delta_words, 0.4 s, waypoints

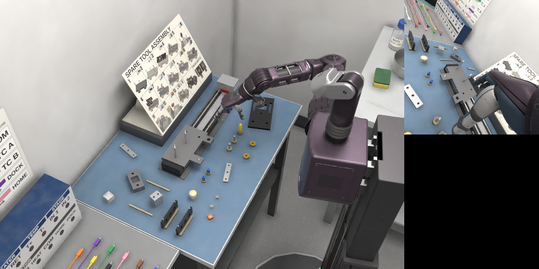R 76 1348 1260, -8 100 -2, -100 -8 -5, 61, tips 13 -11 103, 13 89 104, 5 37 63, -8 33 56, -18 33 50. Base. Camera 2391, -1 75 66, 100 2 0

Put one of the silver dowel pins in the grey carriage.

R right 6 down 2 away 4 tipaway 1 tipright 2t500500500i500500500m500500500r499500501l500500500 B500500500
